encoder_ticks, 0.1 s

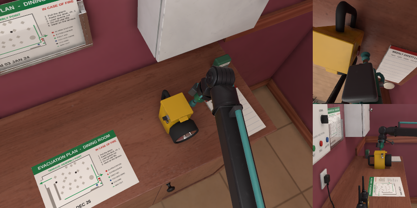R joints 65 90 245 264 14 -86 -51, 512 -889 89, 24 4 -97, -25 -96 -11, 40. Torso joints 630. Camera 541 -418 972, 9 -43 -90, -94 -33 7
2790,3070,245,264,2206,1066,1472,40,630

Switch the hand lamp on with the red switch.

2785,3064,244,263,2206,1074,1475,40,630
